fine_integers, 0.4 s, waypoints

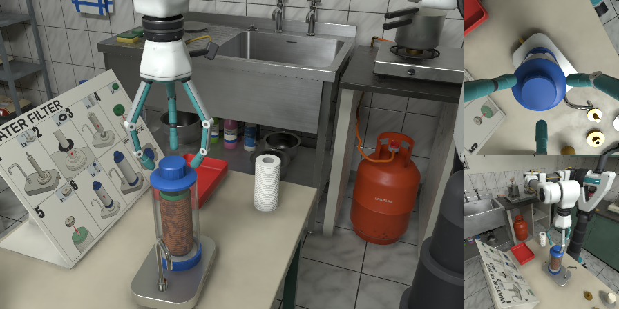R 507 107 255, 0 0 -100, -37 93 0, 68, tips 0 -41 200, 35 20 200, -35 20 200. Camera 229 685 618, 25 -83 -49, -96 -29 0
50696,10732,25490,-5856,30853,-71,6820,0,-4084,19964,3495,2010,19961,-3499,2010,19961

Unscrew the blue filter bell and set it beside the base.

50819,10434,23623,-4166,31139,-52,6492,0,-3889,19951,3374,1968,19964,-3378,1968,19964
